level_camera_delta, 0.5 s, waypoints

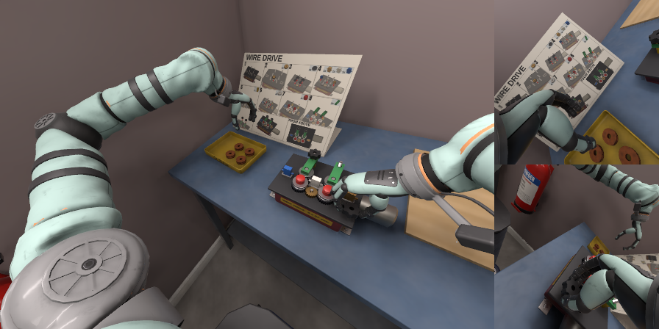R 165 321 170, 0 100 0, -81 0 59, 24, tips 13 19 104, 20 56 105, 6 55 105. L -44 271 463, 0 100 0, -72 0 -69, 48, tips 13 -9 105, 20 -70 105, 5 -70 106. Base. Camera 414, -10 70 71, 99 13 0

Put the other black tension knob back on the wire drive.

R505459531500491500484t501517496i499491497m499491497 L500500500500500500501t500500500i500500500m500500500 B500500500
